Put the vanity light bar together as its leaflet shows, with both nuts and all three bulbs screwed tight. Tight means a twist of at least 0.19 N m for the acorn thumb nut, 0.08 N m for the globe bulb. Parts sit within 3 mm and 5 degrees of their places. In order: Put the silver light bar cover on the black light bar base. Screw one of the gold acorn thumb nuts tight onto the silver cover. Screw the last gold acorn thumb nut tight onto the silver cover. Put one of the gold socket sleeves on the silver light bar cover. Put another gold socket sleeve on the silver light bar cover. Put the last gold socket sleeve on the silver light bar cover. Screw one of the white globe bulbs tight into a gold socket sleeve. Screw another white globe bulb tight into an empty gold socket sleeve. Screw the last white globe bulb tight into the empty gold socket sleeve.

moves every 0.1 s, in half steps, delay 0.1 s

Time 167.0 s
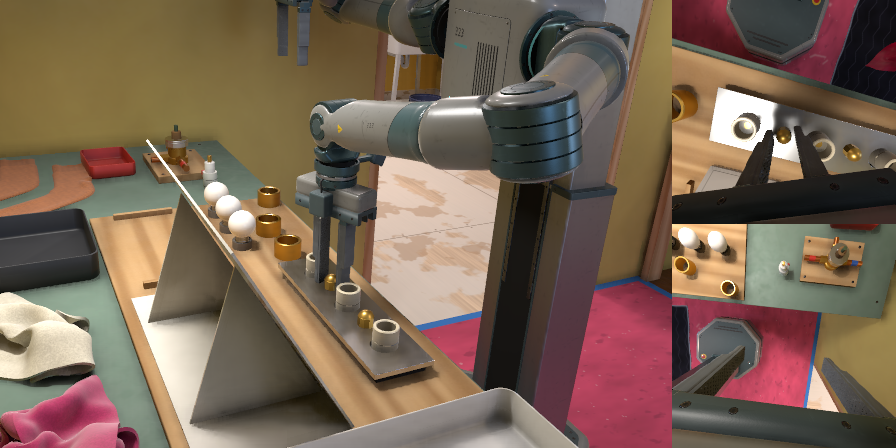C523 R477573662500600500461500592128e507543731 L504635495500600500582500443034e557551431

L504500499500366500500
L502500499500406500500
L502498499501450502500
Le500496500
L502498499500496500481
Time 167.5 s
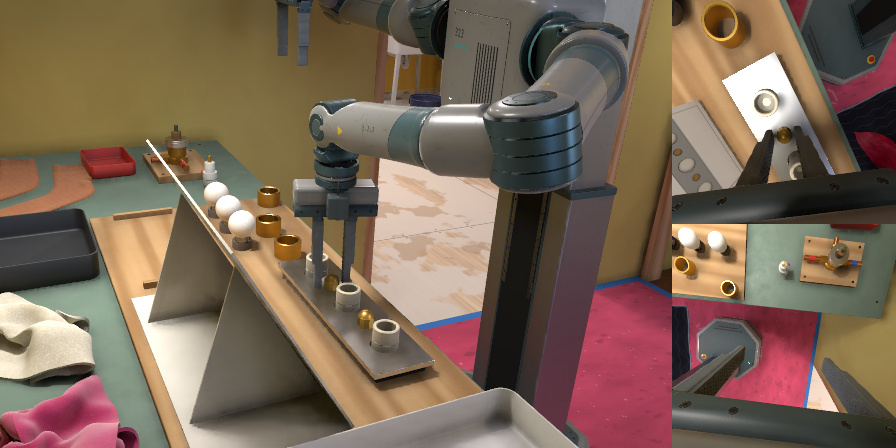C523 R477573662500600500461500592128e507543731 L504635495500600500599500512034e558553431

L502498499
hold
hold
L502498499500508500500
L502498499500548500500
L502498499500592500500
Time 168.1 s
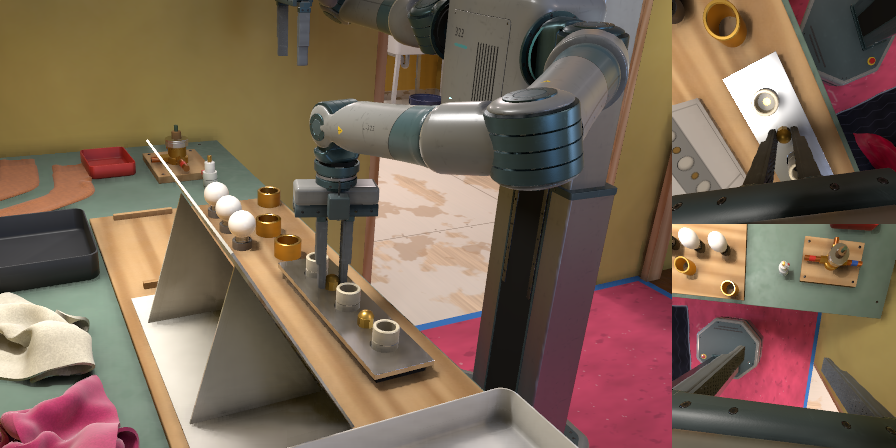C523 R477573662500600500461500592128e507543731 L504635495500600500599500512023e558553431

L502498499500624500500e494488502
L502496499500636500500
L502496499500640500500
L504496499500640500500e496486501
L504496499500642500500
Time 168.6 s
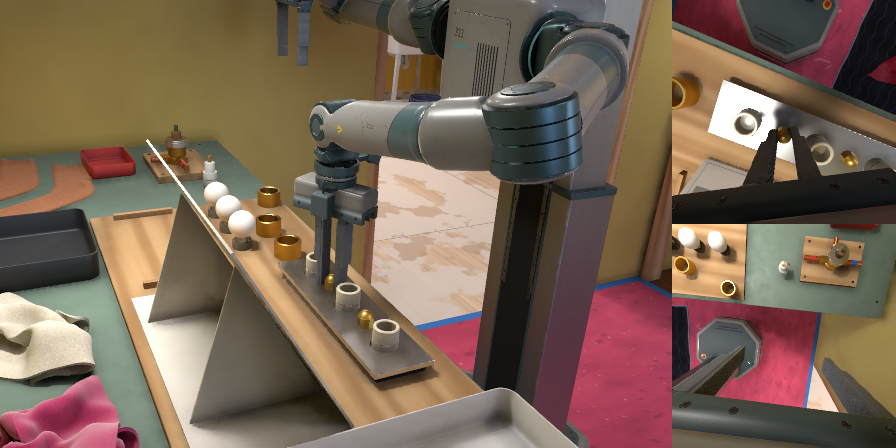C523 R477573662500600500461500592128e507543731 L504635495500600500576500435023e557551431

L506496500500642500500e494478502
L506496500500642500500
L506496498500640500500
L506496498500640500500
L506496498500640500500e496486501
